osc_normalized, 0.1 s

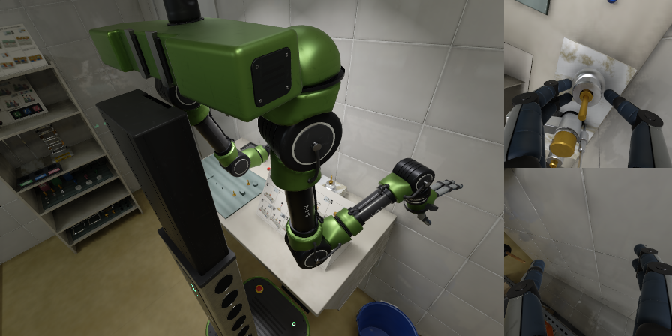R 539 -436 294, 78 -37 -50, 51 -9 86, 126, tips 0 -75 146, 12 74 147, -12 74 147. L 602 198 104, -8 -2 -100, 96 27 -9, 46, tips 0 32 145, 12 -31 147, -12 -31 146. Base. Camera -224 -471 939, 48 63 -61, 73 -67 -12

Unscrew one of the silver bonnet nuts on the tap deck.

[0.000, 0.000, 0.000, 0.000, 0.000, 0.000, -1.00, 0.000, 0.000, 0.000, 0.000, 0.000, 0.000, 0.000, 0.000, 0.000, 0.000, 0.000, 0.000, 0.000, 0.000, 0.000, 0.26, 0.000, 0.000, 0.000, 0.000, 0.000, 0.000, 0.000, 0.000, 0.000, 0.000, 0.000, 0.000]
